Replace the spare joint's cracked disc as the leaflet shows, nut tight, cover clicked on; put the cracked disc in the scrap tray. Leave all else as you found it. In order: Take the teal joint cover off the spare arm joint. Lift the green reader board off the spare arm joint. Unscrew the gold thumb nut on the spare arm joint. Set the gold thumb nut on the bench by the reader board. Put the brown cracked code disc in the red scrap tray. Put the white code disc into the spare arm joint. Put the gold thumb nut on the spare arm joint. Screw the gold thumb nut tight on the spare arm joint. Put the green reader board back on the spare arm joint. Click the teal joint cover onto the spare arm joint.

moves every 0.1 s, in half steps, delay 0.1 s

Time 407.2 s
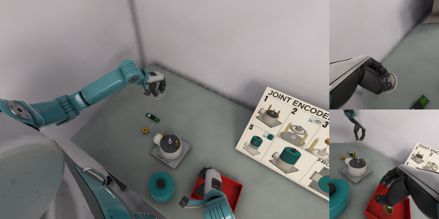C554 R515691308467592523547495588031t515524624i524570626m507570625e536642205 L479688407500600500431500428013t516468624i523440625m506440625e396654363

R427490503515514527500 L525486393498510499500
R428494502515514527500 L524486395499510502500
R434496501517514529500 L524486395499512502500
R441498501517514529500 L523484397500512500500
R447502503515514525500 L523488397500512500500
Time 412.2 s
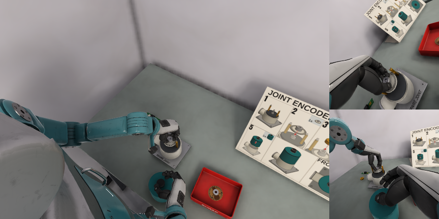C554 R484692310442562552567500574031t515524624i524570626m507570625e511661195 L491696354500600500418500443013t514468624i523441625m506440625e400667345

L500508500
L500514500
L500516500
L502512501
hold
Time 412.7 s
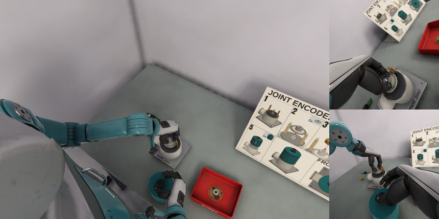C554 R484692310442562552567500574031t515524624i524570626m507570625e511661195 L491698354500600500418500443013t515468624i524441625m506440625e399667345

hold
hold
Rt500494500i500506500m500506500 Lt500493498i500503499m500503499
Rt500489500i500511500m500512500 L500500500500502500500t500499500i500500501m500501500
Rt500484500i500516500m500516500 Lt500501500i500499500m500499500
Rt500482500i500517500m500517500 Lt500501500i500498500m500498500
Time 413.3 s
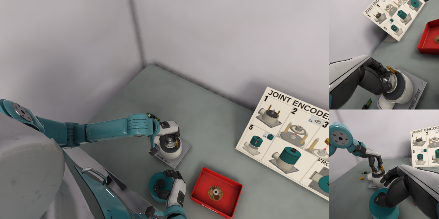C554 R484692310442562552567500574047t515516624i524578626m507578625e511661195 L491699354500600500417500444015t515470624i524440626m506440625e399667344

Rt500482500i500517500m500517500 L500500500t500502500i500498500m500497500
Rt500482499i500515500m500517500 L500498500t500502500i500497500m500497500
Rt501485498i499511499m500515500 L500494500t500509500i500490500m500490500
Ri500508498m500509500 L500486500500498500500t500509500i500488500m500489500
Rt500496499 L500472500
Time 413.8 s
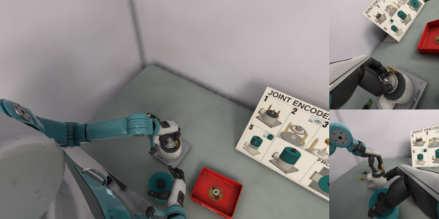C554 R484692310442562552567500574096t515490623i524602626m507604625e511661195 L491698354500600500417500444028t515476624i524433626m506432625e399667345

L500460500e513492513
L500452500
L498448503
Ri500504499 L483452515500496500500
L461464532500490500500
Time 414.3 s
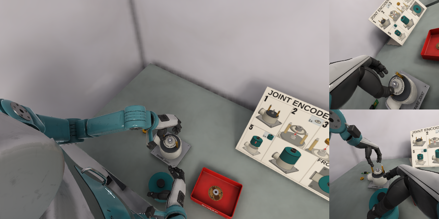C554 R484692310442562552567500574096t515487623i524602625m507606625e511661195 L490686355500600500418500443039t515481624i524426626m506426625e402665348

L439484550499484502500
L424502564499482502500
L419518568500482500500
L421532565500482500500
L431552557500480500500
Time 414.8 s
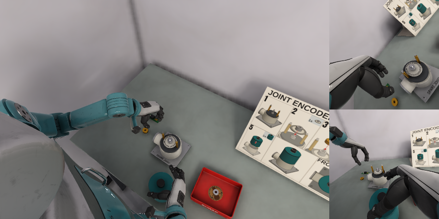C554 R483692310442562552567500574096t515487623i524606624m507606625e511661195 L472686369500600500427500432040t515481624i524426626m506426625e387662351

L444572546500480500500m501500500
L461588532502482501500
L478590519502484501500
L491572506500488500500
L497548501500492500500e503508485
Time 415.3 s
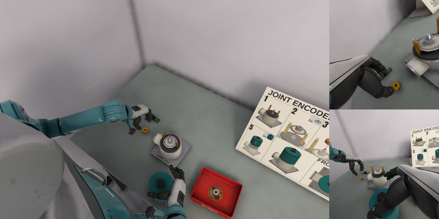C554 R484692310442562552567500574096t515487623i524606624m507606625e511661195 L461706379500600499439499421040t515481624i524426626m507426625e374661345

L500524500
L500508500
hold
hold
hold
hold
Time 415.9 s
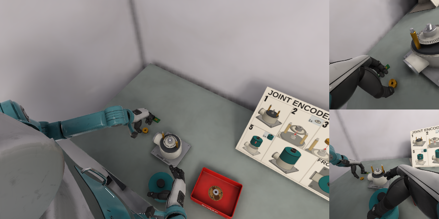C554 R484692310442562552567500574096t515487623i524606624m507606625e511661195 L461710379500600500441500419040t515481624i524426626m507426625e375662343

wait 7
L499514502
L499528504
L499534502
L500532500
L500526500
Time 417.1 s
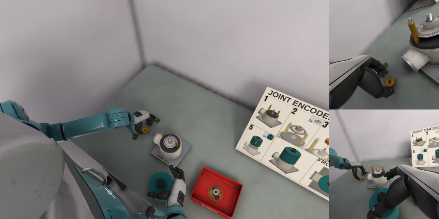C554 R484692310442562552567500574096t515487623i524606624m507606625e511661195 L461716379500600500441499419040t515481624i524426626m507426625e375663342

L500516500
L500508500
hold
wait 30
Lt500495500i500506500m500505500
hold
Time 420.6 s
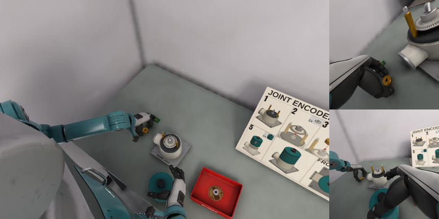C554 R484692310442562552567500574096t515487623i524606624m507606625e511661195 L461719379500600500441500419040t515481624i524426626m507426625e376663340

Li500506500m500505500
Lt500496500i500506500m500505500
Li500506500m500505500
Lt500496500i500506500m500505500
Lt500496500i500507500m500505500
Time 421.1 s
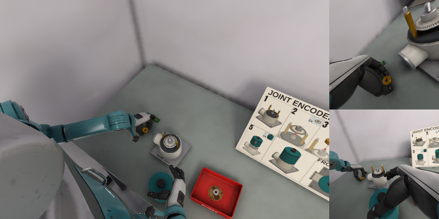C554 R484692310442562552567500574096t515487623i524606624m507606625e511661195 L461719379500600500441500419025t515475624i524435626m507434625e376663340

Lt500501500i500501499m500505500
Lt500497499i499504498m500501499
Lt501488497i498506498m499503498
Lt502480495i498509498m499506497
Lt502479494i498510497m499508497
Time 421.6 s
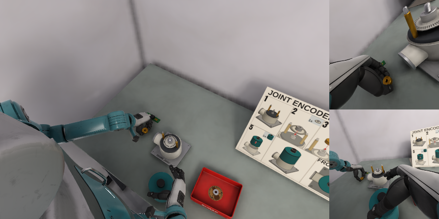C554 R484692310442562552567500574096t515487623i524606624m507606625e511661195 L461719379500600500441500419021t515474624i524439625m507438625e376663340

L500496500i498511496
L500486500m500509496
L500472500500498500500
L500456500500496500500
L503440499500490500500
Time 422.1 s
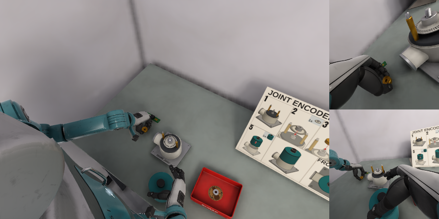C554 R484692310442562552567500574096t515487623i524606624m507606625e511661195 L461716379500600500441500419019t515473624i523439625m506438625e375663341

L507424497500482500500
L511416491500476500500
L519418484500472500500
L529426476500472500500e569520499
L543434466501472503500e587520497
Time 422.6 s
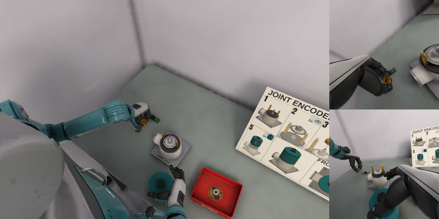C554 R483692310442562552567500574096t515487623i524606624m507606625e511661195 L463697377501600500456500410019t515473624i523439625m507438625e382665341

L555446455501472503500
L567460444500470500500
L572474441500470500500
L570484441500470500500
L563494447500470500500e593500445
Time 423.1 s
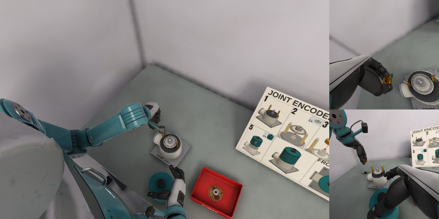C554 R484692310442562552567500574096t515487623i524606624m507606625e511661195 L478684365500600500482500402019t515473624i523439625m507438625e408670336

L555504453500472500500e578498432
L542516463500474500500e556494444
L524528480500478500500e528494473
L509534494500482500500e508498496
L500532500500488500500e498500503
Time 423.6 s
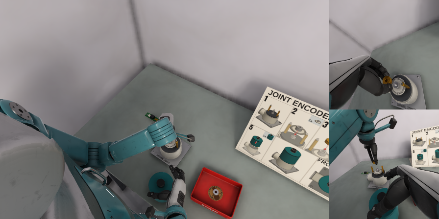C554 R484691310442562552567500574096t515487623i524606624m507606625e511661195 L491686354500600500507500400019t515473624i523439625m507438625e426669323

L499524502500492500500e495502504
hold
L500502500
hold
hold
